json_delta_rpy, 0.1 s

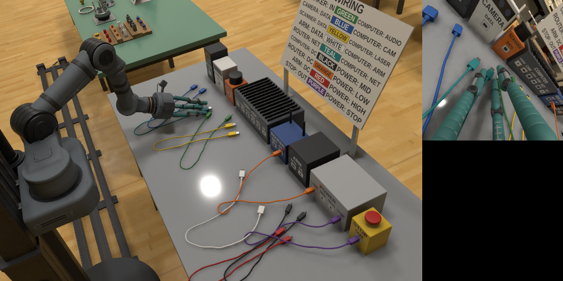R 621 271 24, 91 -6 -42, 42 -3 91, 31. Base. Camera 241 -908 963, 23 70 -67, 90 -42 -12

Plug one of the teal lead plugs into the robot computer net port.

{"arm": {"rotation": {"roll": -0.1, "pitch": 0.1, "yaw": -0.1}, "grip": 0.07}}
